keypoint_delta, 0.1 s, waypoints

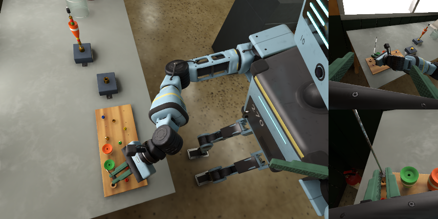R -64 587 61, -71 55 -44, -53 0 85, 11. L 218 265 -5, -85 44 30, 34 1 94, 110. Base. Camera 680, 14 87 47, 99 -15 0

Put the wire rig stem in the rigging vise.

R515473542496499507506499489 L500500500 B500500500
